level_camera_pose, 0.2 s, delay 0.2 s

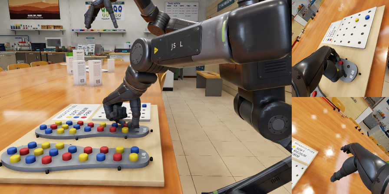R -180 -92 901, 0 100 0, -100 0 6, 96, tips 15 -12 123, 21 106 124, 4 106 125, -13 107 122, -28 104 102. L -54 211 537, 0 100 0, 72 0 -69, 5, tips 18 -33 105, 18 -61 107, 7 -45 63, -10 -43 56, -22 -42 51. Camera 230, 0 22 97, 100 -1 0
R455477475500600500400500506096t500500500i500500500m500500500r500500500l500500500 L487553384500600500572500431005t500500500i500500500m500500500r500500500l500500500

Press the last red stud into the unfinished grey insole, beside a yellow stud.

L487552384500600500572500431010t500503500i500497500r500501500
